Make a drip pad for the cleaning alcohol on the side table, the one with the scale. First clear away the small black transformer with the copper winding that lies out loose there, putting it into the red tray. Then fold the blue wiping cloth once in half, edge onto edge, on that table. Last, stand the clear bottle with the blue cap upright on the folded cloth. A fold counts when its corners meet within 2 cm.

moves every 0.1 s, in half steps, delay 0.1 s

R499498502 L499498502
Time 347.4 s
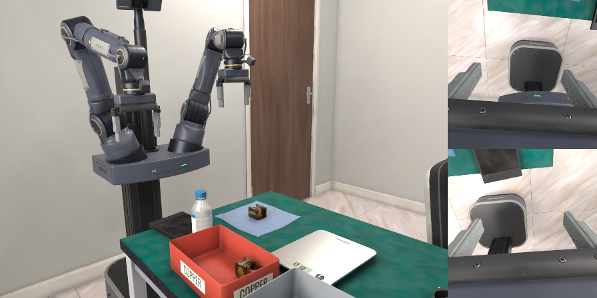C512 R434540487500600500420500440110e379456536 L509522548500600500420500440110e494455625

R512504505498500499500
R532514508495500496493
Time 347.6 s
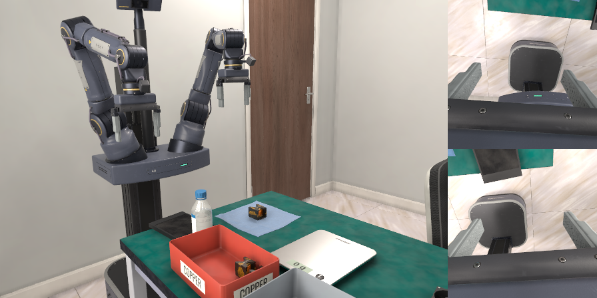C512 R435540487500600500420500440110e379456536 L509522548500600500420500440110e494455625

R558528514494500495500
R581540521491498492493
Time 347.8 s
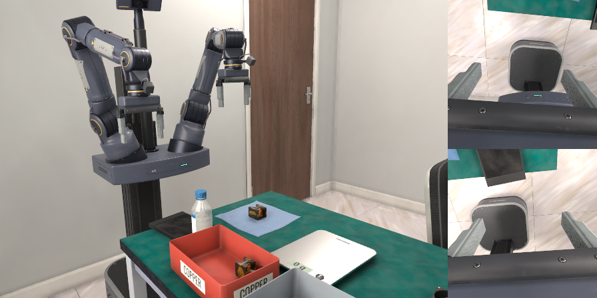C512 R439542488502600498420500440103e380456535 L508522548500600500420500440110e494455625

R597548524489498491500
R602550525488500490495
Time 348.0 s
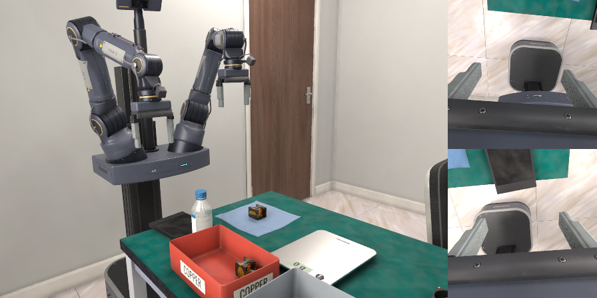C512 R449547490504600495421500439098e385457533 L508522548500600500420500440110e494455625

R601548522488500490500
R600548523488498490494
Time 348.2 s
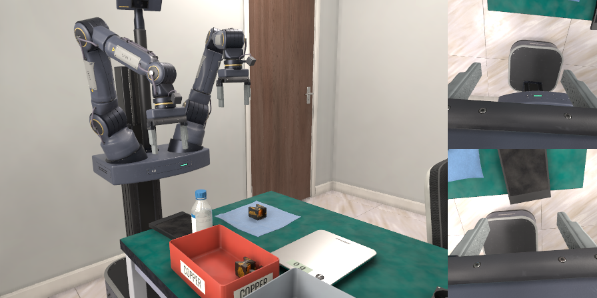C512 R459553492507599491421500439093e392458531 L509522548500600500420500440110e494455625

R603548523488498490500
R603548523486498489495
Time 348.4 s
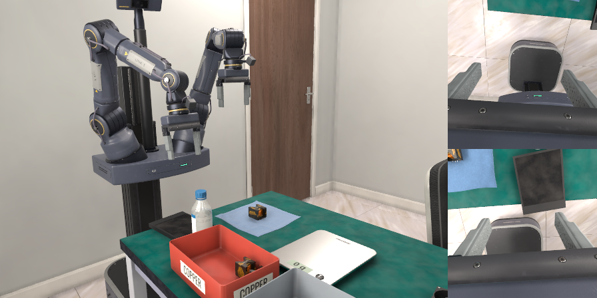C512 R470558494511598486421500439087e400460530 L509522548500600500420500440110e494455625

R600548523486500489500
R600548523488500490495
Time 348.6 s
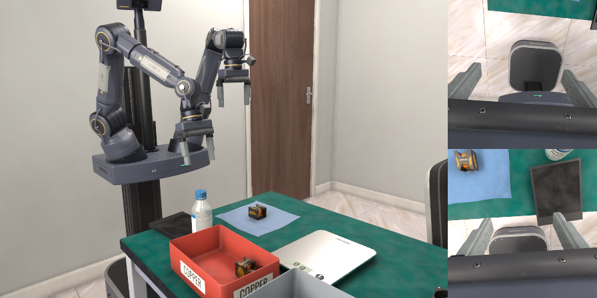C512 R481563497514597482421500438082e409462530 L509522548500600500420500440110e494455625

R601550519488498490500
R598554511488498490495 L499500502
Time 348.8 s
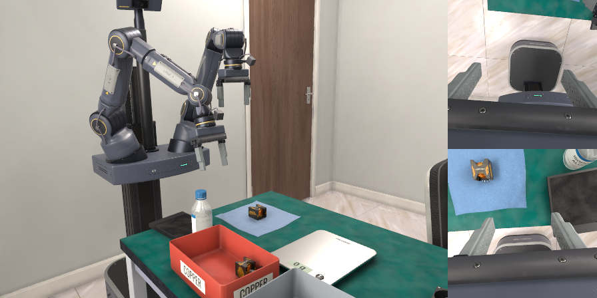C512 R492569499517596478421500438077e419466531 L509522548500600500420500440110e494455625

R594558500488500490500
R592562493488500490500
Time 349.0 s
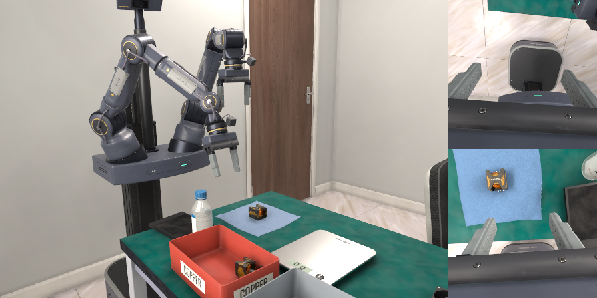C512 R503575500521594474422500438072e428470533 L509522548500600500420500440110e494455625

R577556489488498490500
R556544489491498492500
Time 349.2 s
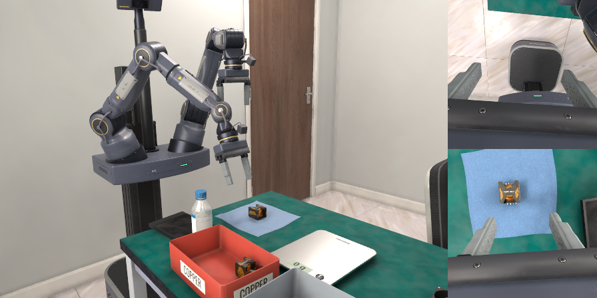C512 R512582499524592470422500438072e438477534 L509523548500600500420500440110e494455625

R530522491
R511508496498500496497
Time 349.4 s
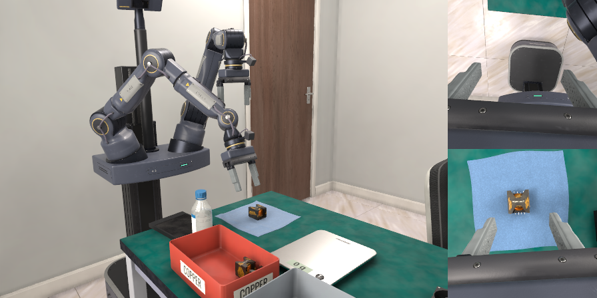C512 R517586498525591468422499437072e443482536 L509523548500600500420500440110e494455625

R501498498500500497497
hold
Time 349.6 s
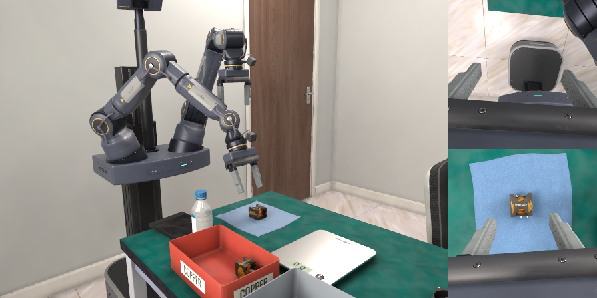C512 R518587498527591467422500437072e445484536 L509523548500600500420500440110e494455625

hold
hold
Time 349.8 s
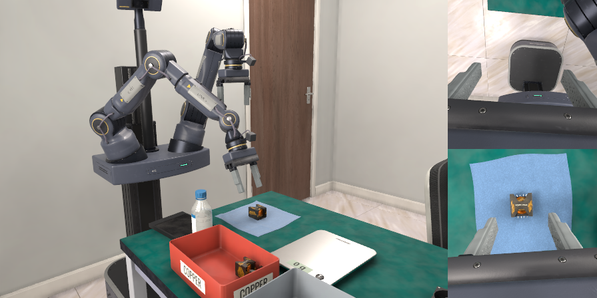C512 R518586498527591467422500437069e445484536 L509522549500600500420500440110e494455625

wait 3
R497498500
hold
R496498502
hold
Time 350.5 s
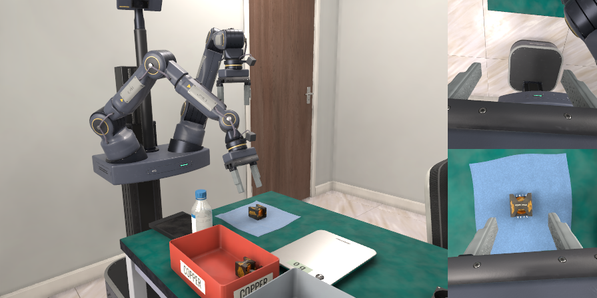C512 R518586498526591467422500437069e445484536 L509523548500600500420500440110e494455625

R497498500
hold
R503512497
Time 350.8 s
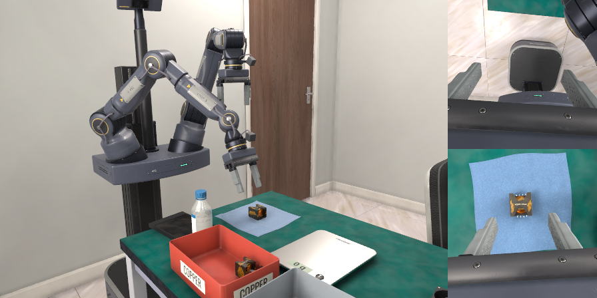C512 R518586498526591467422500437069e444483536 L509523548500600500420500440110e494455625

R509534492500502500493
R514556486500504500500
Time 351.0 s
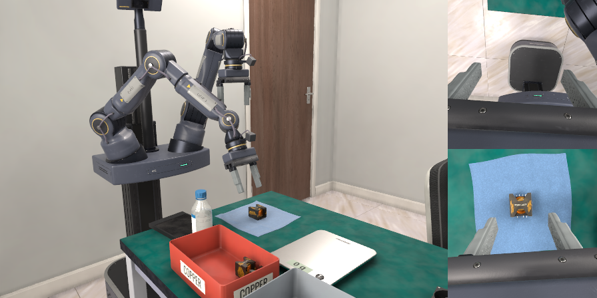C512 R518587497527591467422500437069e445484536 L509522549500600500420500440110e494455625

R518566481498504499481
R515560482
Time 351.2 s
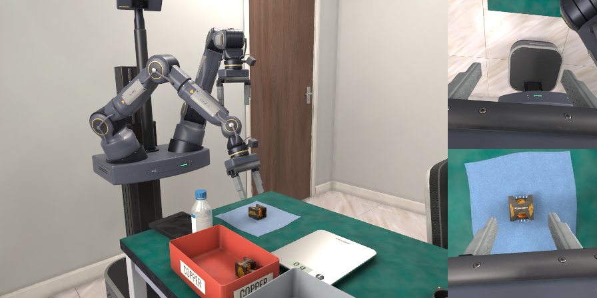C512 R520593496526591467421500438069e448489535 L509523548500600500420500440110e494455625

R510546485
R506524489
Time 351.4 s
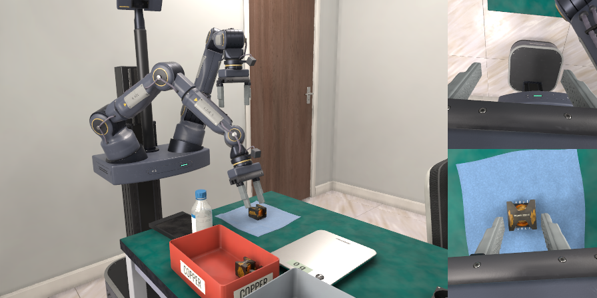C512 R522600494526591467421500439050e452495534 L509523548500600500420500440110e494455625

R501510496
hold
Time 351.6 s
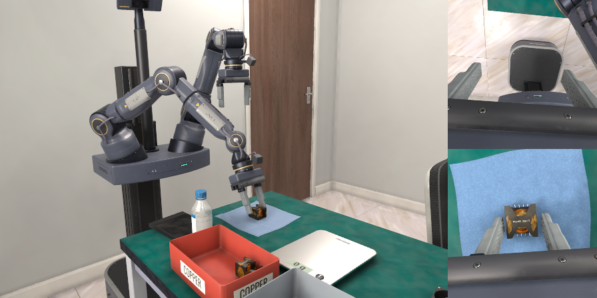C512 R523603493526591466421500439050e453498533 L509523548500600500420500440110e494455625

R497498503500500500460
R499498502500500500460
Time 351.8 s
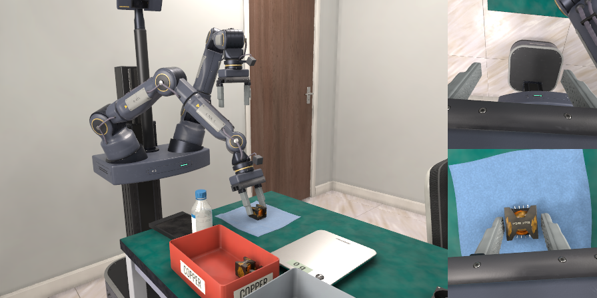C512 R523604493526591466421500439050e453498533 L509522549500600500420500440110e494455625

R499498502500500500460
hold
R497498500500500500460
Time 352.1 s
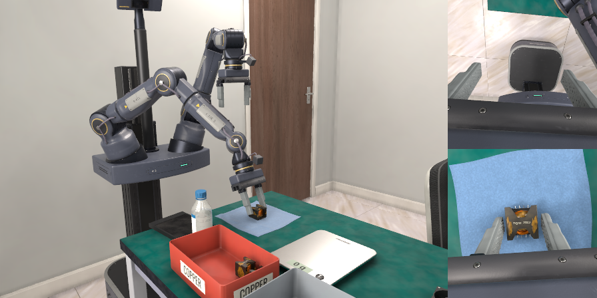C512 R523604493526591466421500439047e453498533 L509522549500600500420500440110e494455625

R497498500500500500490
R497498500500500500490
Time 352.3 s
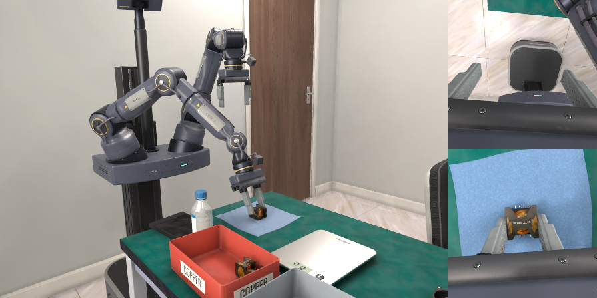C512 R523604493526591466421500439040e453498533 L509523549500600500420500440110e494455625

R499498502500500500490
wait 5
R494474495
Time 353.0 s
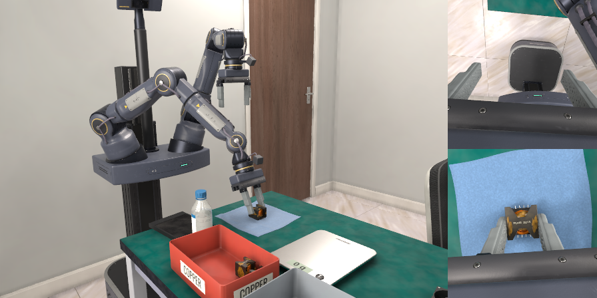C512 R523604493526591466421500439040e453498533 L509523548500600500420500440110e494455625

R492446488
R488414480
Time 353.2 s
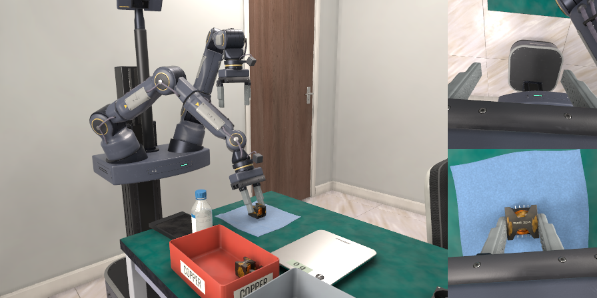C512 R523602492525591466421500439040e452497533 L509523548500600500420500440110e494455625

R482402472500498500500
R471406453
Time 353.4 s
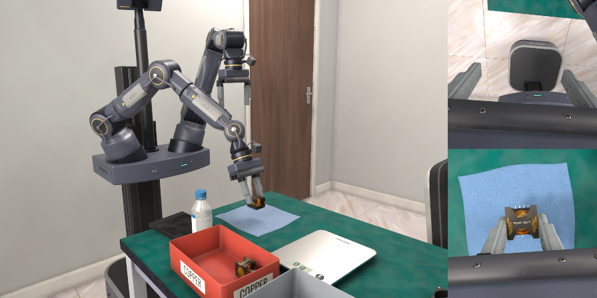C512 R521591490526591466421500439040e449492532 L509523548500600500420500440110e494455625

R459424430
R451454412
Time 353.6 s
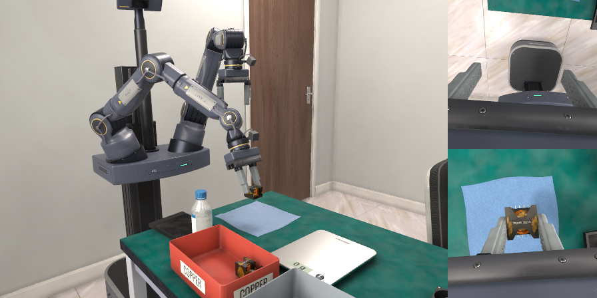C512 R518582484526591467421500438040e443487529 L509522549500600500420500440110e494455625

R449482405500498500500
R444494399
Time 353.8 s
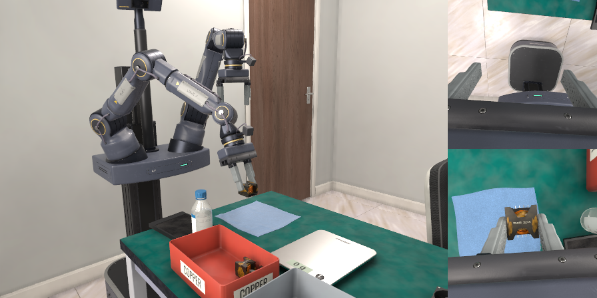C512 R513578474526591467421500438040e438485524 L509523548500600500420500440110e494455625

R444496399
R444498402
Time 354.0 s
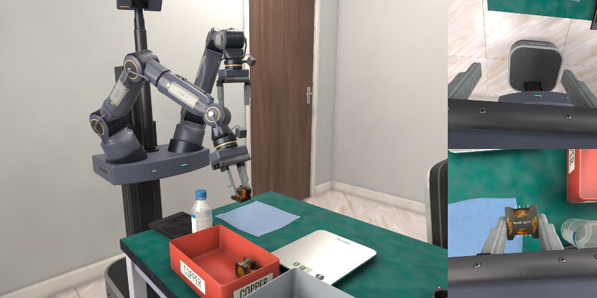C512 R507578463526591467422500438040e433486518 L509523548500600500420500440110e494455625

R446496403
R442498400498498499500e455534442
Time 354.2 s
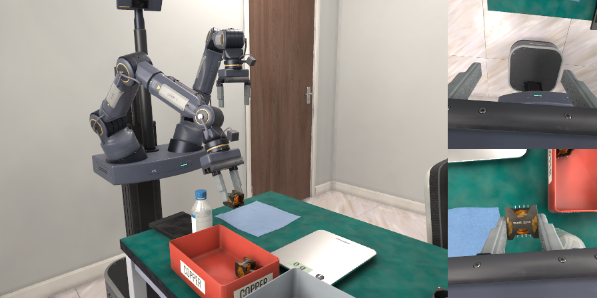C512 R503578456526591467422500438040e429488512 L509522548500600500420500440110e494455625

R444498399
R444500402
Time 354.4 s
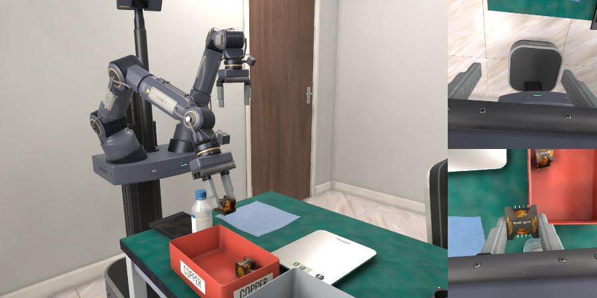C512 R495578442527591467422500437040e424491507 L509522548500600500420500440110e494455625

R447504407
R456520425
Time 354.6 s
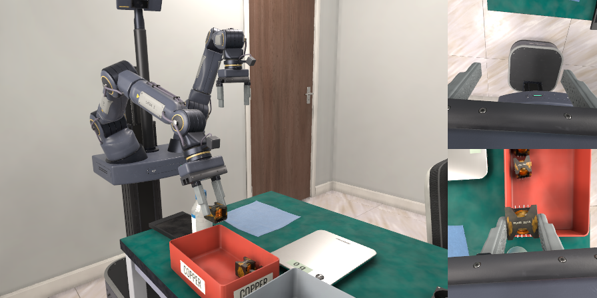C512 R490578432527591467423500437040e420496501 L509522548500600500420500440110e494455625

R469544446
R483570470
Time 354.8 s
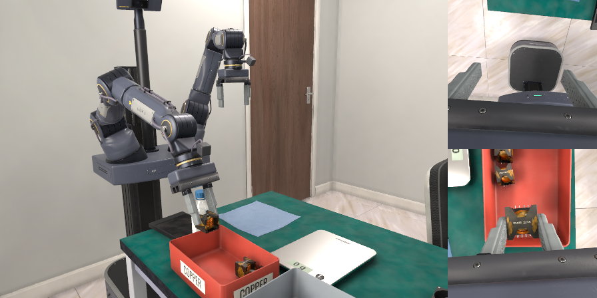C512 R485581424527591467423500437040e418501497 L508522548500600500420500440110e494455625

R493584489
R498574499
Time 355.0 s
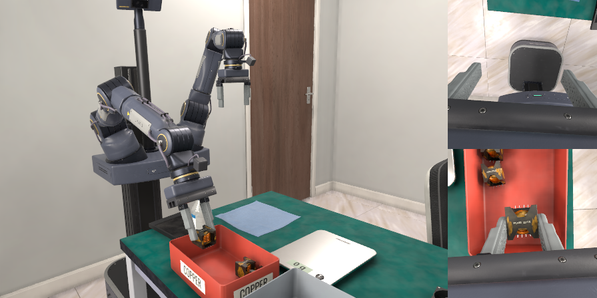C512 R484590421527591467423500437040e418507495 L509522548500600500420500440110e494455625

R499554502
R500536503
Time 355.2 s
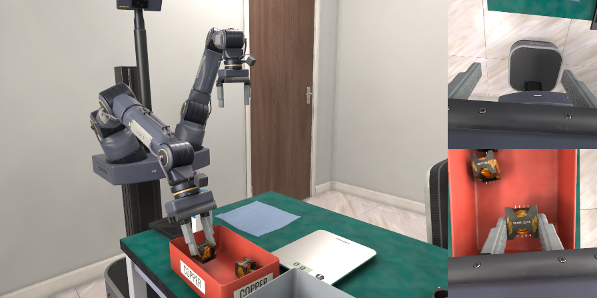C512 R484598421527591467423500437040e420512494 L509522548500600500420500440110e494455625

R497528503500498500518
R499514502
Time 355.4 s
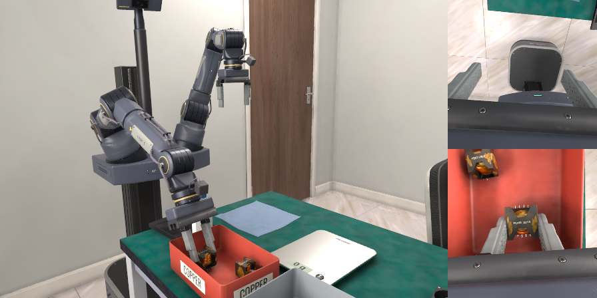C512 R484602421527591467423500437040e420515493 L509522548500600500420500440110e494455625

R499502502500500500500
hold
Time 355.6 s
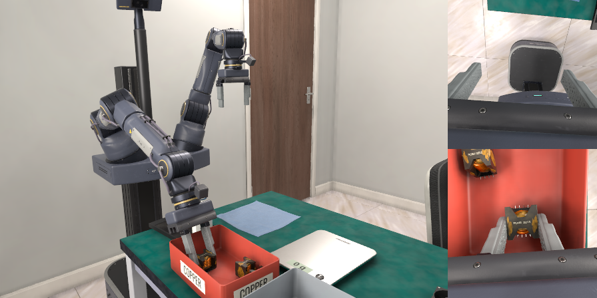C512 R484603421527591467423500436040e420516493 L508522548500600500420500440110e494455625

hold
hold
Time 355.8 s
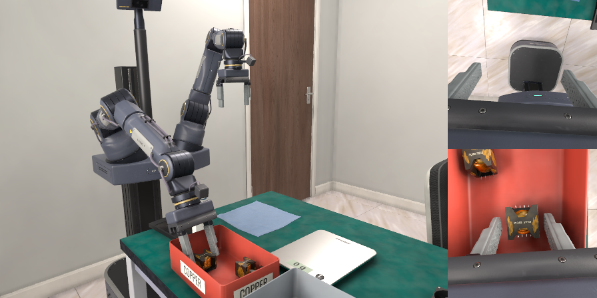C512 R484603421527591467423500436058e420516493 L509522548500600500420500440110e494455625

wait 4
R500498503
hold
hold
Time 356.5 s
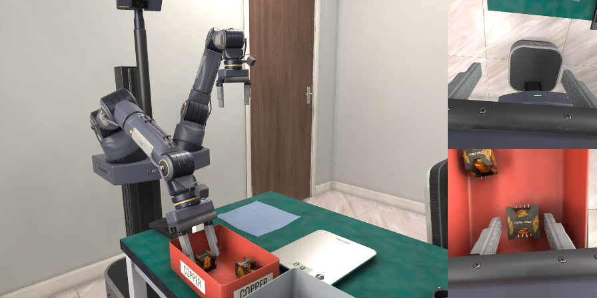C512 R484603421527591467423500436058e420516493 L509522548500600500420500440110e494455625

hold
R499472502 L501508498500500500497
R499444502500500500497 L504518495500500500490
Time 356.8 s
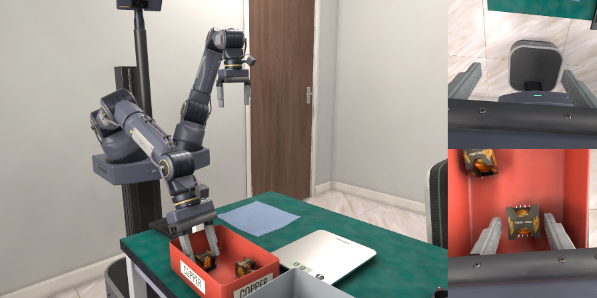C512 R484603421527591467423500436058e420516493 L509522548500600500420500440110e494455625

R499412502 L506534489
R499398504 L509546486500498500482
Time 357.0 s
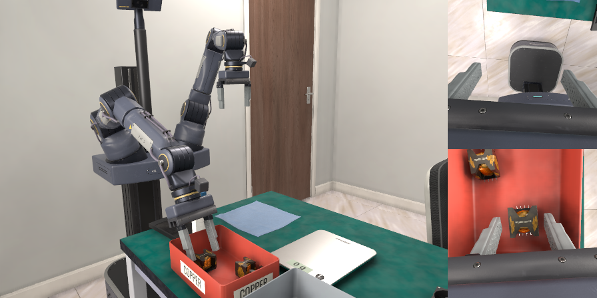C512 R484597421527591467423500436058e420513494 L509524548500600500420500440110e494455624

R500386503500500500495 L513556482
R501386508500500500493 L514562480498500499491
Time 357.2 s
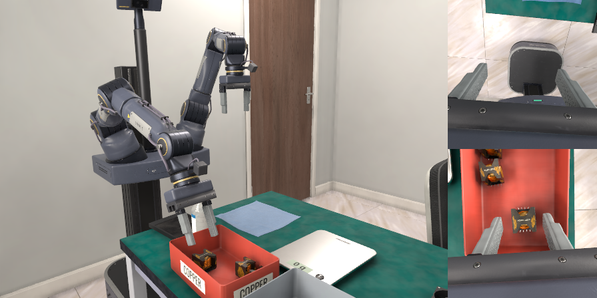C512 R484587421527591467423500436055e418507495 L510529546500600500421500439092e495456622

R501400530503500503500 L512562479498500499500
R505414556505500504497 L512560479500498500491
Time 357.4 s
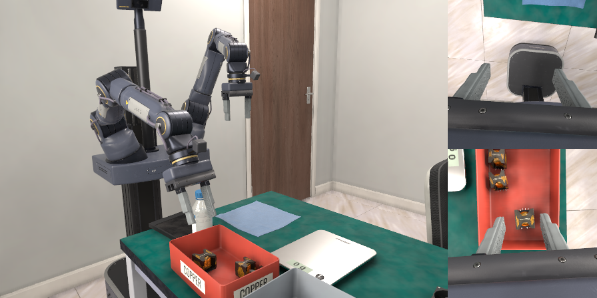C512 R484575422527591467423500436048e417500497 L512536544500600500421500439083e497457618

R508440584508500506500 L515564479
R510472604511500509496 L515564479498500499492
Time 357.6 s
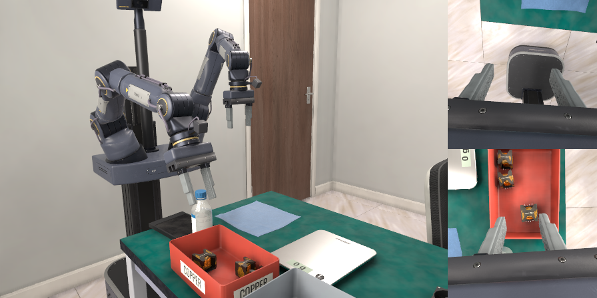C512 R485565427526591469423500436045e416493500 L513543541500600501421500439074e498458614

R510494613512500510500 L512562479498500499500
R511498615512500510497 L512562479500498500491
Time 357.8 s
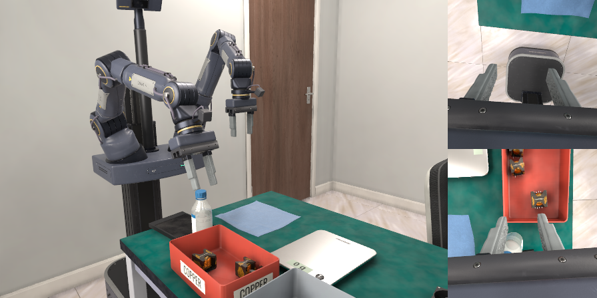C512 R486562438523593472423500436041e416486505 L515550539500600501421500438066e500460609

R511500618512500510500e503464534 L514564477
R512500617512500510497 L515562479497500500492
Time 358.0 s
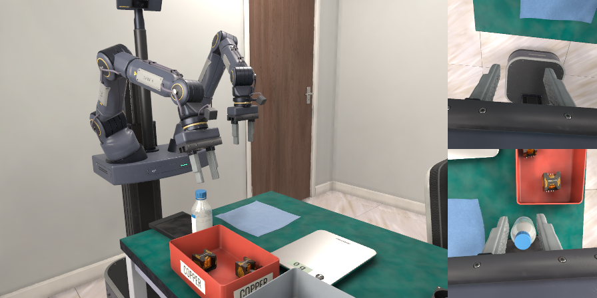C512 R487562450520595476423500436038e416481509 L516557536500600501422500438057e502462604

R511502615511500509500 L512562479497500500500
R509506614511500509496 L514562480498498499491
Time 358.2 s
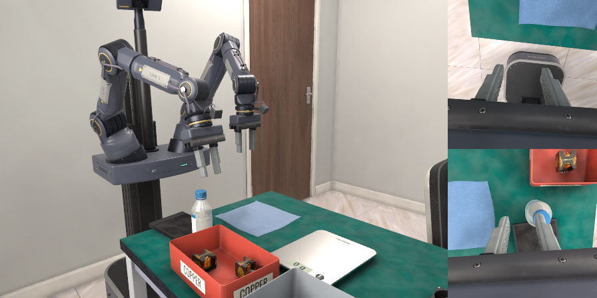C512 R489562462516597480423500436035e417478513 L518564534500600500422500438049e504465600

R510520610512500510500 L512562479
R510540604514500511496 L512564479500498500492
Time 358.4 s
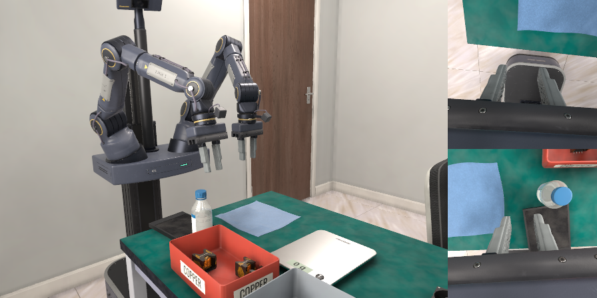C512 R490563474513598483423500436031e417475517 L519571531500600500422500437040e506468595

R507566586514500511500 L512564479
R503586568515500510497 L511564481498500499493
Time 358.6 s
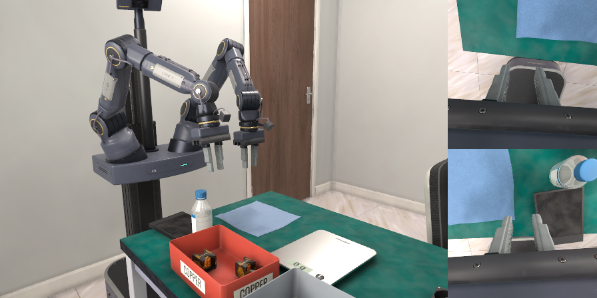C512 R491567485509599488423500437027e420474519 L521577529500600500422500437031e507472590

R503598549514500509500 L508558484498500499500
R499598538511500509500 L506552489
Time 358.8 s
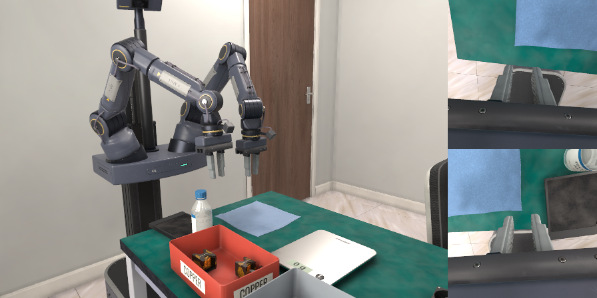C512 R492573491506599492423499437024e425477519 L522583527500600501423500437025e509476586

R498578527508500506500 L505538494
R499550517505500504500 L503524497
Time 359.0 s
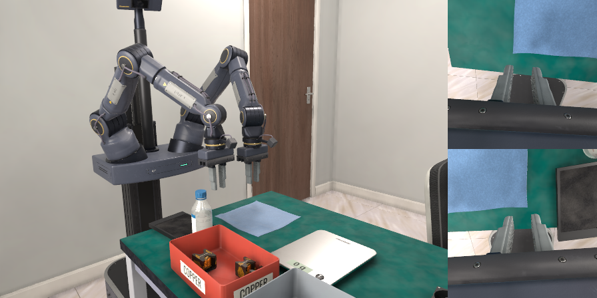C512 R492587497502600497423500437024e430482518 L523590525500600500423500437024e510479583

R500522510 L500510497
R499506504 L498502499500500500497
